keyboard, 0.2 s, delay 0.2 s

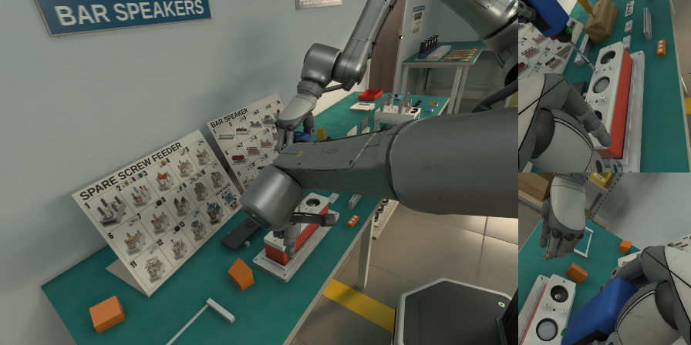R 66 314 639, 0 100 0, -79 0 -61, 36, tips 14 24 134, 26 75 135, 8 77 135, -11 47 60. L 22 442 444, 0 100 1, -14 1 -99, 7, tips 16 -34 135, 17 -67 135, 7 -47 80, -11 -43 71. Base. Camera 565, -5 49 87, 99 11 0

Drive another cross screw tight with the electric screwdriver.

R> f2 x15
